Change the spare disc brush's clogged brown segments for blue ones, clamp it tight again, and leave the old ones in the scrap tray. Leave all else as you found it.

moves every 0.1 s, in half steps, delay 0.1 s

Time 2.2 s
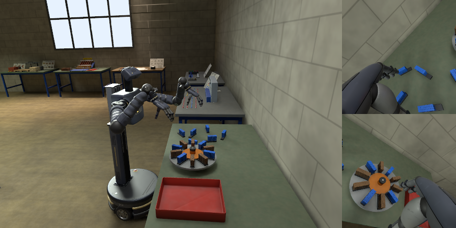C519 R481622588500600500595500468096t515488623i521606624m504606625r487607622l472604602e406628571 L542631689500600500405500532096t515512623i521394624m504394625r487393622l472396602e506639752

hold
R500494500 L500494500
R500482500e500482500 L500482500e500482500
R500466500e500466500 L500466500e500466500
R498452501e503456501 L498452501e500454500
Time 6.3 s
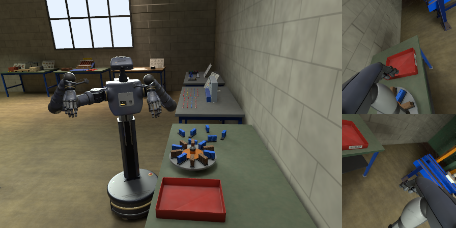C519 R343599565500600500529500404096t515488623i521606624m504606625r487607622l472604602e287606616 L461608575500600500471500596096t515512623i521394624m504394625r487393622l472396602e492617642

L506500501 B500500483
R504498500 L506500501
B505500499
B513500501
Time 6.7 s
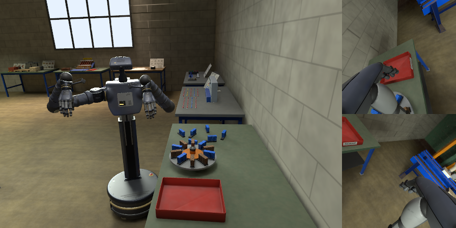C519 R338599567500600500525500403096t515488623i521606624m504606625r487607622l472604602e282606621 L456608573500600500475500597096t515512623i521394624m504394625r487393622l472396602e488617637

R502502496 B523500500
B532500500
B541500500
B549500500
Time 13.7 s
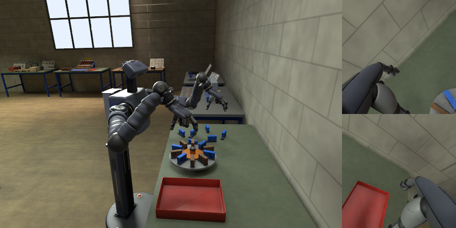C519 R509599487500600500595500469096t515488623i523606624m506606625r490540567l478539562e433606470 L568608589500600500405500531096t515512623i523394624m506394625r490460566l479461560e532617652

R507524538t500512501i500486501m500488500e494494499 L473536498500526500500t500489501i500514501m500512500e498516543
R510534555t500513500i500489500m500488500 L466548498500532500500t500487500i500511500m500512500e497518556
R513542567t500512500i500496500m500488500l501500500 L460554496500536500500t500493500i500504500m500510500e494516560
R516550572t500506500i500496500m500495500 L458558493498538501500t500494500i500504500m500505500e491520555
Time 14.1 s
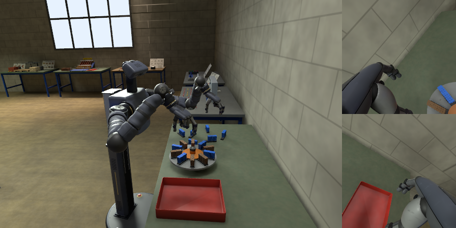C519 R510605496500600500595500468071t515503624i523588626m506591625r490540566l478539559e434607470 L562616588500600501413500549072t515497624i524412626m506409625r490460566l479461560e531621662

R516552572t500504500i500496500m501495500 L458558493498538501500t500498500i500500499m501500500e487534541
R516550572t500505500i500497500m500499500 L458558493499538503500t500490500i500505500m500503500r500500499l500500499e486540530
R516546572t500515499i500494500m500493499r500500497l500500498e535506511 L459554495501538502500t500498500i500501500m500502500
R517546569t500505500i500498500m500497500r500500499l500499500e532500511 L459556495500538500500t500491500i500505500m500506499r500500499l500500499
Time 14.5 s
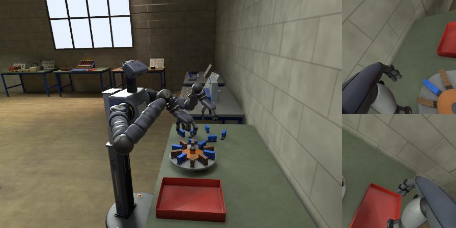C519 R513615510500600500595500468061t515509624i523584626m506585625r490540566l479539559e440610472 L554627587500600500427500569064t515492624i524414625m506412625r490460566l479461560e529626668

R515544563t500496500i500501500m501500500r500500501l500500501e533506512 L459556495498538501500t500503500i500499500m500501500r500500501
R513536551m500502501 L459558495498538501500r500500501
R509526537m500502500 L460556496500536500500
R504514518 L460558496500536500500m500499500l500500501
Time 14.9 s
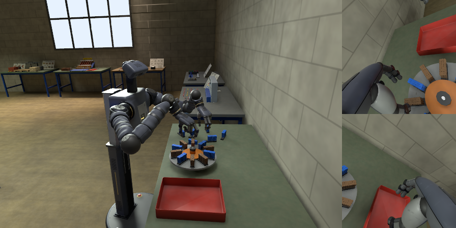C519 R516624523500600500595500469057t515512624i523583626m507583625r490540566l479539560e447611474 L545639585500600500449500586059t515490624i524416625m506416625r490460566l479461559e525634673

L460558496500538500500
L459558495500538500500
L458558493498538501500
L460562492498536501500
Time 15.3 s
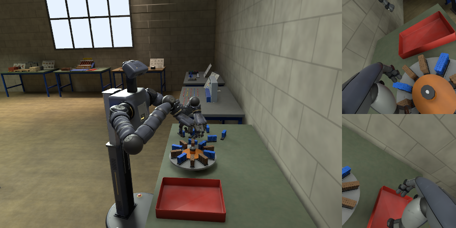C519 R517625525500600500595500469059t515510624i523584626m506584625r490540566l479539560e449612475 L537651585501600500475500597062t515492624i524415625m506415625r490460566l478461560e521641677

L463566492501534502500
L472560496501526502500
L482548497500516500500
L493528500500508500500
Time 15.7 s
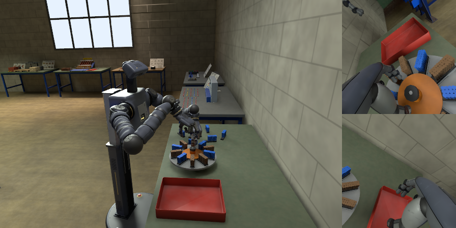C519 R517625525500600500595500469059t515510624i523584626m506584625r490540566l479539560e449612475 L529665583500600500499500600062t515492624i524415625m506415625r490460566l478461560e517647679

hold
L500500500
hold
L500502500
L501512497
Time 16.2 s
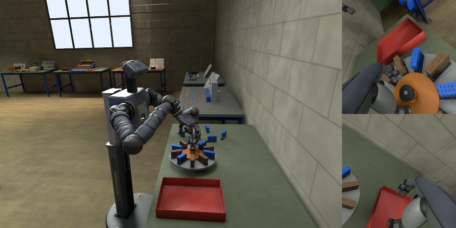C519 R517625525500600500595500469059t515510624i523584626m506584625r490540566l479539560e449612475 L528668583500600500503500600062t515492624i524415625m506415625r490460566l478461560e516648679

L502524496499498498500
L502530496
L501528497
L499522498
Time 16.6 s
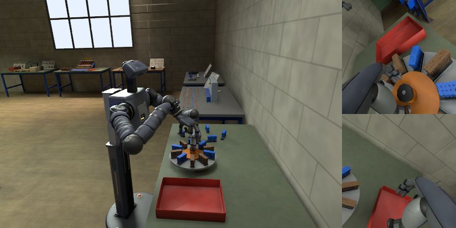C519 R517625525500600500595500469059t515510624i523584626m506584625r490540566l479539560e449612475 L529673582500600500502500600062t515492624i524415625m506415625r490460566l478461560e514650679

L500514500
hold
hold
L500500500t500499500i500501500m500501500
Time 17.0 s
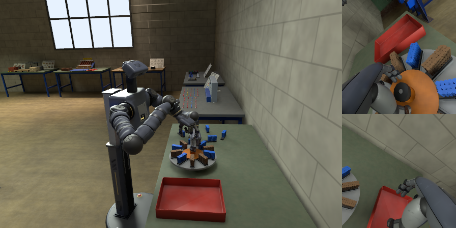C519 R517625525500600500595500469059t515510624i523584626m506584625r490540566l479539560e449612475 L529676582501600500502500600062t515492624i524415625m506415625r490460566l478461560e513651679

Lt500491500i500509500m500509500
Lt500488500i500512500m500512500
Lt500488500i500512500m500512500
Lt500490500i500512500m500512500
Lt500498500i500501500m500501500l500500499
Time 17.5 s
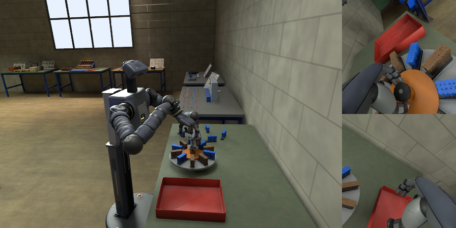C519 R517625525500600500595500469059t515510624i523584626m506584625r490540566l479539560e449612475 L529676582501600500502500600039t515482625i524428625m506427625r490460566l478461560e513651680

Lt501485497i499506498m500504498r500500498l501500498
Lt502470491i498512496m500510495r500500497l501500497
Lt503463487i498517495m499515494r500500497
L499498498498482501500r500500497l501500497
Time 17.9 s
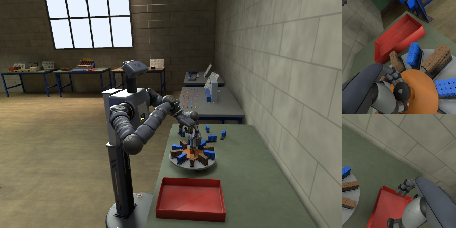C519 R517625525500600500595500469059t515510624i523584626m506584625r490540566l479539560e449612475 L529676582501600500502500600035t516480624i524429625m506429625r490460565l479461558e513651680

L499498498500450500500t503462486i497521494m499519493r500500497
L501500497500420500500i497521494m500519493r500500497l501499498
L501500497500400500500r500500497l500500498
L501500497500390500500t504462485l500500498
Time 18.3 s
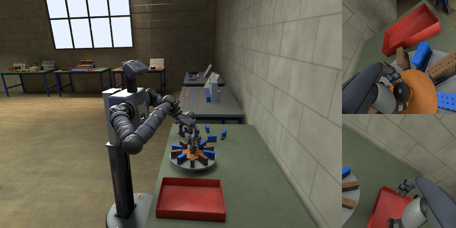C519 R517625525500600500595500469060t515510624i523584626m506584625r490540566l479539560e449612475 L529676582500600500470500595033t515479624i524430625m505430624r490460561l479461555e511654680

L501500497500388500500r500499497l500500498
L502500499499400498500
L500500500501416497500
L500500500502444499500t506461485r500499498l500499499
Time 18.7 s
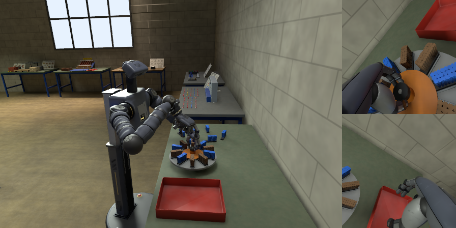C519 R517625525500600500595500469060t515510624i523584626m506584625r490540566l479539560e449612475 L529676582500600499412500547033t513479624i524431625m506430625r490460558l479460553e505663667

hold
hold
L500500500501500497500t507463487i497518495m500518494r499499499
L498498501497498488500t503481496i499509498m500509498r500499500
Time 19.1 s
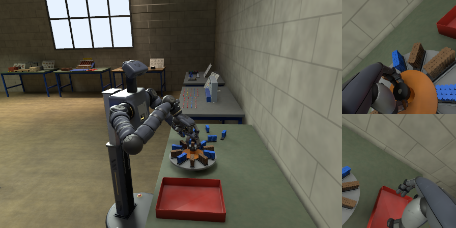C519 R517625525500600500595500469060t515510624i523584626m506584625r490540566l479539560e449612475 L529676582500600500403500524033t514479624i524431625m506430625r490459556l479460552e504665660

L498496501494498475500t499500500i501500500m499500500r500501500
L504494500493500474500t499502500i500499500m500499500r500501500
L513494494494502475500t500502500i499497500m500497499
L525496468495506477500t500501500i499496500m500496500
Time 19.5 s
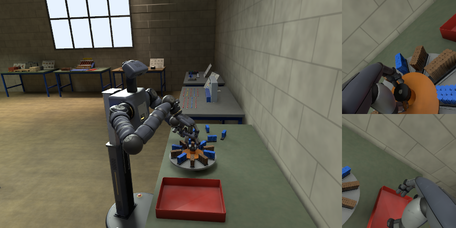C519 R517625525500600500595500469060t515510624i523584626m506584625r490540566l479539560e449612475 L529675582514599496404514524038t513483625i525430625m505429625r490459557l479459552e503666663

L538496446495510480500t501503499i500491500m500491500r500500502l500501502
L559496462495512489500t503499499i500490500m500491500r500501505l500501504
L574498499499512494500t502493500l500501503
L555498544499512498500t498492500l501501505
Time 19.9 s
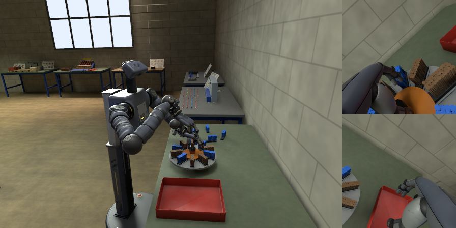C519 R516625525500600500595500468060t515510624i523584626m506584625r490540566l479539560e449612475 L536674574525596492408527529060t518496624i524421625m506421625r490460559l478460553e505664661

L518500571500512500500t492494500r500500502e502482588
L468504562500514500500t490500500r500500502l500500503e491492576
L432506530500514500500t492506500r500500502
L431504476500514500500t497507500r500500502l500500501
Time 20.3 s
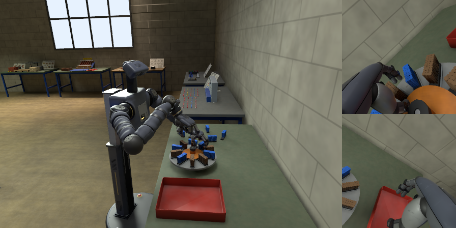C519 R517625526500600500595500469060t515510624i523584626m506584625r490540566l479539560e449612475 L541673584526596489411528536049t515482624i524418625m506418625r490460563l479461558e506661675

L454502437502514499500t501508501r500500502
L501500425501514502500t507505501r500500502
L544502438501512502500t512497502
L571500482500512500500t508490501e527474509
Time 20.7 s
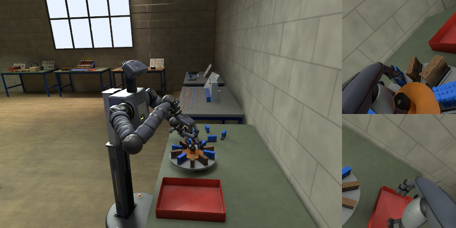C519 R516625526500600500595500469060t515510624i523584626m506584625r490540566l479539560e449612475 L531673576524596487415527545066t509499624i524418625m506418625r490460565l479461559e505663668

L568502531499512498500t501488500e520468556
L531500566499512498500t496491500
L484502573500514500500
L442504543500514500500t493506500
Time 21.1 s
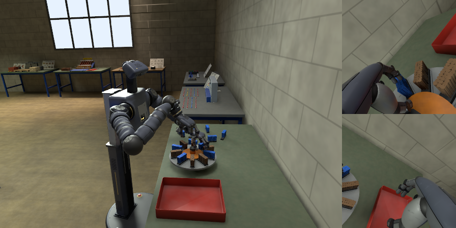C519 R517626525500600500595500468060t515510624i523584626m506584625r490540566l479539560e448612475 L543673577524596485419528552048t521481624i524418625m506418625r490460566l479461559e509658675

L423504500500514500500t497510501
L442502451501514502500t500511501
L476500423501514502500t507508501
L527500434500514500500t511499501
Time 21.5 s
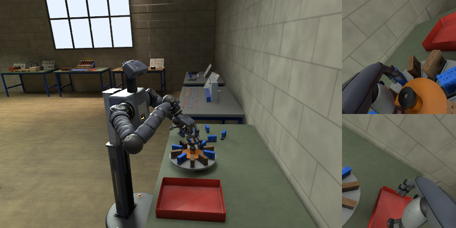C519 R517625526500600500595500469060t515510624i523584626m506584625r490540566l479539560e449612475 L531673580522596483425528559060t506493624i524418625m506418625r490460566l479461559e505660679

L566502466500512500500t509490501e528476492
L570502518498512501500t502488500e520466540
L548502560499512498500t495489500e505466577
L501504574499514498500t492499500
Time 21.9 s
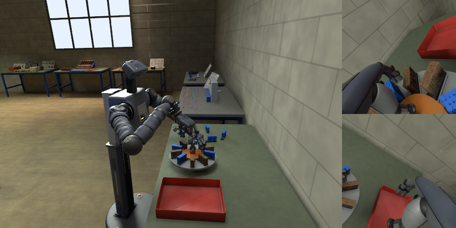C519 R517626524500600500595500468060t515510624i523584626m506584625r490540566l479539560e448612475 L540672573520596481431528567050t527483624i524418625m506418625r490460566l479461559e510654680

R500498507 L454506559500514500500t490508501
L429504511501514502500t493513501
L429502461501514502500t498513501
R498500492 L465500428500514500500t503509500
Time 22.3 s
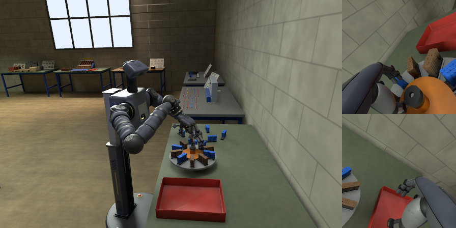C519 R517625526500600500595500469060t515510624i523584626m506584625r490540566l479539560e449612475 L532672581519596479437528573056t507489624i524418625m506418625r490460566l479461559e508655686

L511502423500514500500t509500501
L554500455500512500500t507492501
R504502500 L573502500500512500500t500489500
L554500546499512498500t494490500
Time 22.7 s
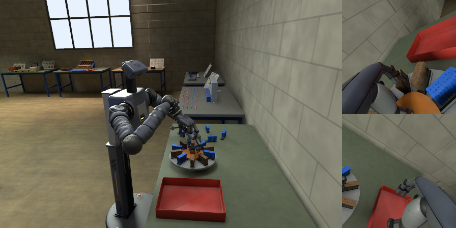C519 R516625525500600500595500468060t515510624i523584626m506584625r490540566l479539560e449612475 L532672569516596478444527578065t522498624i524418625m506418625r490460566l479461559e511654677

L520502575499514498500t491498500
R501498509 L468504567500514500500t491506500
L431504533501514502500t495511500e484492543
L429502480501514502500t499512500
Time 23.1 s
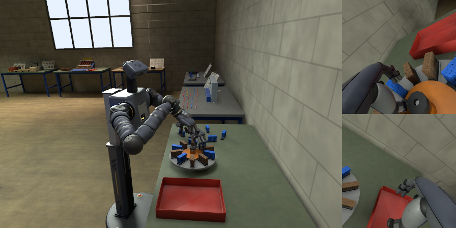C519 R517625526500600500595500469060t515510624i523584626m506584625r490540566l479539560e449612475 L537672580515596476451528583047t513480624i524418625m506418625r490460566l479461559e511649690

R496500493 L450498437498514501500t505508501
L496498425498514501500t508500501
L543504436500514500500t509492501
L568504484500512500500t501490500
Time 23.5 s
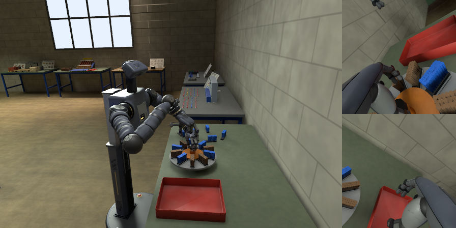C519 R516625526500600500595500469060t515510624i523584626m506584625r490540566l479539560e449612475 L527671572512596475459528587066t516499624i524418625m506418625r490460566l479461559e512650684

L564504536500512500500t496494500
L526502569500512500500t495499500
L478500572498512501500t496505500
L438500536498514501500t499506501
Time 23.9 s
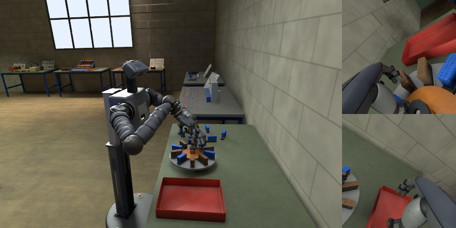C519 R517626525500600500595500468060t515510624i523584626m506584625r490540566l479539560e449612475 L538672574510596475467527590051t515484624i524418625m506418625r490460566l479461559e515644687

L424498491500514500500t503505501
L449500447500514500500t505500501
R501502494 L489502425500514500500t505496500
L537502442500512500500t501493500
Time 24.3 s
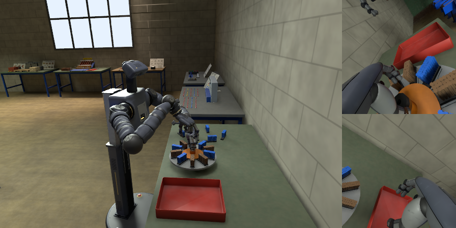C519 R516625526500600500595500469060t515510624i523584626m506584625r490540566l479539560e449612475 L525672575507596473476528593062t516495625i524418625m506418625r490460566l479461559e513645690

L565502476500512500500t498494500
L562502525500512500500t496498500
L538502561500512500500t495502500e501462551
R499498506 L493504572508512502500t498505500
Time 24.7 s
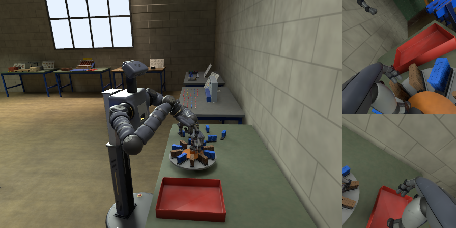C519 R517626525500600500595500468060t515510624i523584626m506584625r490540566l479539560e448612475 L535672569505596473485527595050t516483624i524418625m506418625r490460566l479461559e518642684

L455506560518512503500t500506500
L458508531535508504500t501504500
L482508509544504503500t502502500
R501502494 L498504501532500502500t501500500
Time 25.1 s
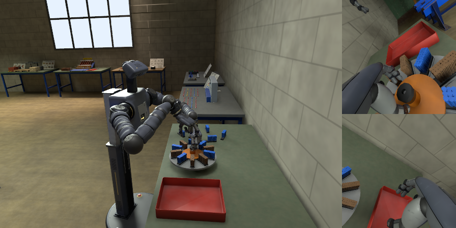C519 R517625526500600500595500469060t515510624i523584626m506584625r490540566l479539560e449612475 L529673582501600490492510599057t514490624i524418625m506418625r490460566l479461559e520635688

L503502501513500502500
hold
L499498503
hold
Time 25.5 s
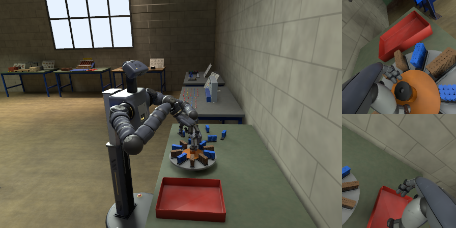C519 R517625525500600500595500469060t515510624i523584626m506584625r490540566l479539560e449612475 L529674583500600500492500600057t515490624i524418625m506418625r490460566l479461559e521634686

hold
hold
hold
hold
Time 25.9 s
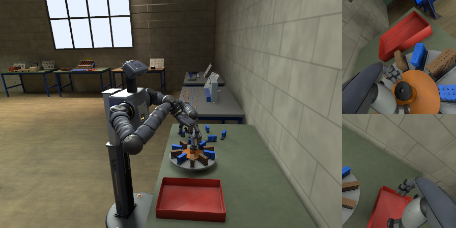C519 R517625525500600500595500469060t515510624i523584626m506584625r490540566l479539560e449612475 L530674582500600500492500600057t515490624i524418625m506418625r490460566l479461559e521634686

Lt500492500i500508500m501508500
Lt500488500i500512500m501512500
Lt500488500i500512500m500512500
Lt500489500i500511500m500511500
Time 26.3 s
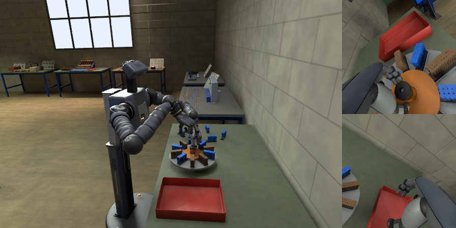C519 R517625525500600500595500469060t515510624i523584626m506584625r490540566l479539560e449612475 L530674583500600500492500600044t515483625i524424626m507425625r490460566l479461559e521634686

Lt500502500i500500499m500505500
L500500500t501493499i499505499m500502499
Lt503478494i498512497m499509496r500499498l500499498
Lt504463487i498519495m499515493r500500497l501500497
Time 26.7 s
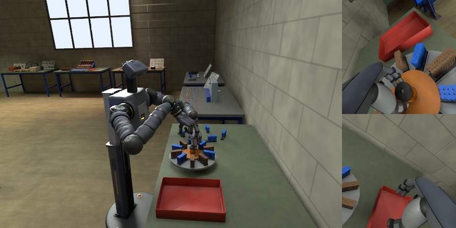C519 R517625525500600500595500469060t515510624i523584626m506584625r490540566l479539560e449612475 L530674582500600500492500600035t515480625i524428626m506431625r490460566l479461559e522634685

L498498501500482500500t504461485i498521494m499517493l501499497
L498498501500452500500t504461485i497523493m500518493r500500497l501499497
L497498499500424500500t504462485r500500497
L496498498500406500500r500500497l500500498
